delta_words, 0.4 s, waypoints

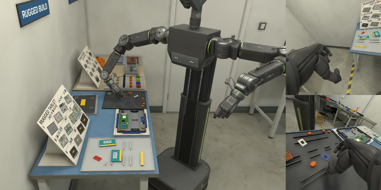R -144 831 1592, 30 92 23, 61 0 -79, 19, tips 14 18 91, 14 61 92, 6 37 63, -9 34 55, -18 33 50. L 365 568 915, -23 95 20, 67 0 75, 30, tips 13 -10 91, 13 -69 92, 5 -37 62, -8 -33 56, -18 -32 49. Base. Camera 875, 1 46 89, 100 -3 0

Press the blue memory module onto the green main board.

R left 3 down 4 away 19 ccw 2 close 1t500499500i500500500m500500500r500500500l500500500 L right 0 open 1t501500500m500500500r500500500l500500499 B500500500
